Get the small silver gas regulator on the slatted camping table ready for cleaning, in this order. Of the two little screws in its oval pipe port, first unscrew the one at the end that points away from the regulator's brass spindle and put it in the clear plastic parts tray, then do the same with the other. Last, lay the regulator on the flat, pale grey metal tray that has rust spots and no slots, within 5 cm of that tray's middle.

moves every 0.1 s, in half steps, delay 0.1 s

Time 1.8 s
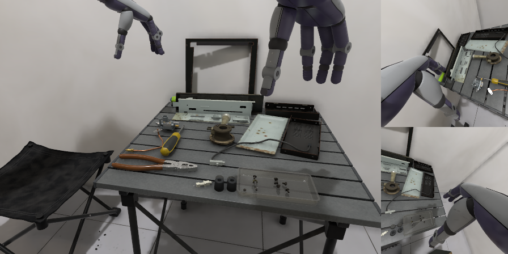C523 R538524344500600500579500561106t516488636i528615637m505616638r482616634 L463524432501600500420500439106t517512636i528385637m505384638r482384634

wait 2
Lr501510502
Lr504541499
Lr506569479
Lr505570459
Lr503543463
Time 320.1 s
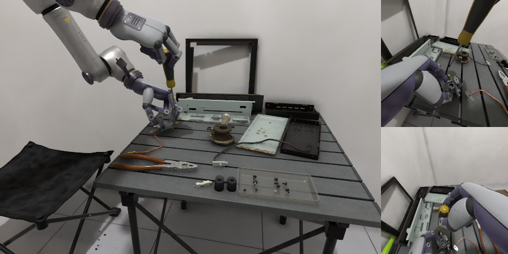C523 R483527413534577554584501446018t514533636i524568638m506568638r489528571 L478574425519579441405500469031t517471636i524427637m505421637r489472570

R490504512502566509500 Lt497479494i501505499m499516494
R497504506503538506500 Li501505499m499516494
R500502503500514503500 Lt497481494i501504499m499516494
R501500501500502500500 Li501504499
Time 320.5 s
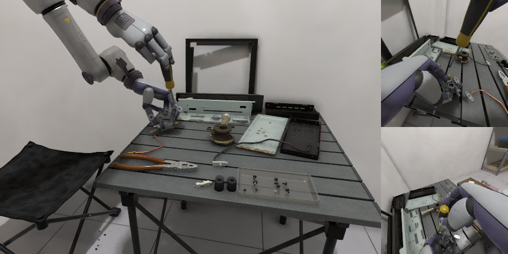C523 R482528414549579538556505417018t514533636i524568638m506568638r489528571 L478574425519579442405500469031t517471636i524427637m505421637r489472570

R500500500 Lt497482495i501503499m499515495
Li501504499m499515494
Lt497481495i501504499m499516494
R501502499498502504500 Lt497480494i501505499m499516494
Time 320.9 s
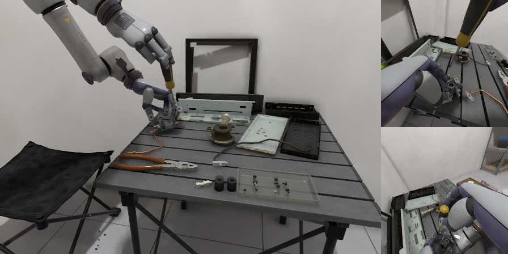C523 R482528414549578538556505417018t514533636i524568638m506568638r489528571 L478574425519579442405500469031t517471636i524427637m506421637r489472570

R504504496497504508500 Lt497479494i501505499
R506506495495504510500 Li501505499m499517494
R506508495494504511500 Li501505499
R505508493495504510500 Li501505499
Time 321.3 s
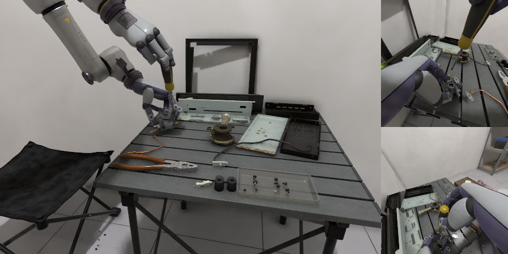C523 R483529413545582535553506416018t514533636i524568638m505568638r489528571 L478574425519579442405500469031t517471636i524427637m505421637r489472570

R503506492497504508500 Li501505499m499516494
R502506496497504506500 Li501505499m499516494
R501508499 Li501505499m499516494
R500510500 Li501505499m499516494
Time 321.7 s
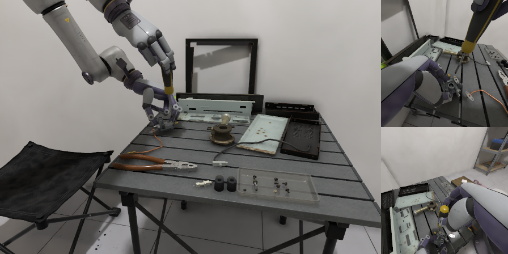C523 R483531412542585531550507414018t514533636i524568638m505568638r489528571 L478574425519579442405500469031t517471636i524427637m506421637r489472570

R501508501t503526491m500486493 Li501505499m499516494
R500506500 Li501505499m499516494
R500502500 Li501505499m499516494
Li501505499m499516494
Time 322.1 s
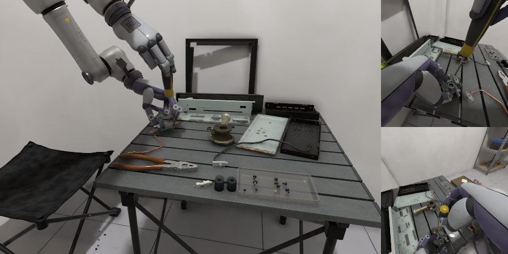C523 R483532412542585531550507414018t514533636i524568638m506568637r489528571 L478574425519579442405500469031t517471636i524427637m505421637r489472570

Lt497480494i501505499m499516494
Li501505499m499516494
R500502500 Li501504499m499516494
R497504500 Li501504499m499516494
R497506500 Li501504499m499516494
R500510500 Li501505499m499516494
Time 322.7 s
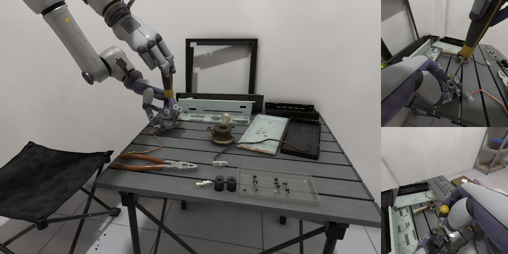C523 R483533412542585531550507414018t514533636i524568638m505568637r489528571 L478574425519579442405500469031t517471636i524427637m506421637r489472570

Li501505499m499517494
Lt496480494i501505499m499517494
Li501505499m499517494
R500506500 Li501505499m499517494
Li501505499m499517494
R500502500 Li501505499m499517494
R500498500 Lt495481495i501505499m499517494
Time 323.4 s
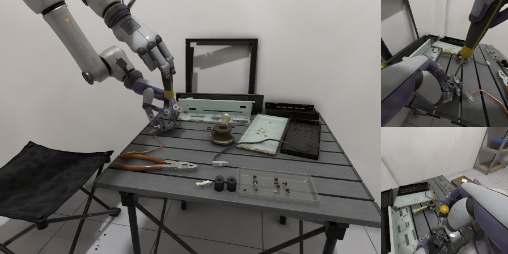C523 R483533412542585531550507414018t514533636i524568638m506568637r489528571 L478574425519579442405500469030t518471636i524426637m505421637r489472570

Li501504499m499516494
R499500501 Li501504499m499516494
R499506501 Li501504499m499516494
R497510500 Li501504499m499516494
